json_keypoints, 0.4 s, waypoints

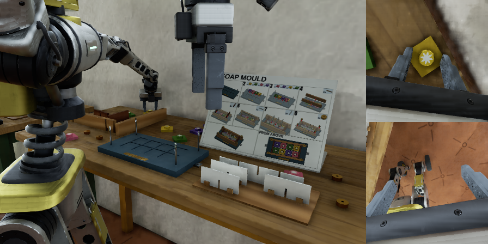R 320 -245 1154, 0 0 -100, 0 -100 0, 110. L 229 813 866, -4 39 -92, 99 12 1, 48. Base. Camera 238 -659 1233, 11 95 -29, 99 -11 0
{"right": {"points": [320.1, -244.8, 1274.4, 320.2, -179.6, 1154.5, 320.2, -309.6, 1154.4]}, "left": {"points": [234.5, 766.8, 976.7, 263.2, 817.1, 866.3, 195.7, 809.0, 865.9]}, "base": [0.0, 0.0, 0.000]}

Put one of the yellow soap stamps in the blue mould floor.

{"right": {"points": [320.3, -244.6, 1274.4, 320.3, -179.6, 1154.4, 320.3, -309.6, 1154.3]}, "left": {"points": [234.6, 767.0, 976.8, 239.7, 814.5, 866.2, 219.4, 812.0, 866.1]}, "base": [0.1, 0.0, 0.000]}
